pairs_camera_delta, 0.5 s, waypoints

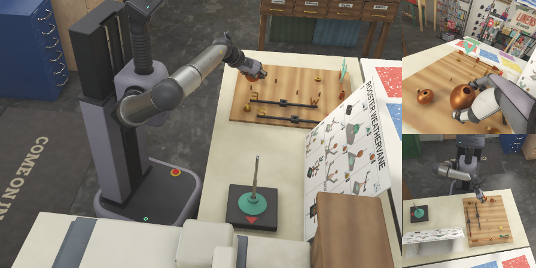R 185 -216 1578, 12 34 93, 97 16 -18, 53, tips 13 8 105, 19 76 108, 5 70 105, -8 36 47. Base. Camera 1799, -1 -74 -67

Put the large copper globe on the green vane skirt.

position x=-13 y=-14 z=-205 rotation rx=-0.1 ry=+18.1 rz=+16.5 grip=-15 thumb thumb_x=+0 thumb_y=+11 thumb_z=-1 index index_x=+0 index_y=+3 index_z=-1 middle middle_x=+0 middle_y=-10 middle_z=-2 ring ring_x=+0 ring_y=-1 ring_z=+0 | base forward=+0 left=+0 turn_left=+0.0
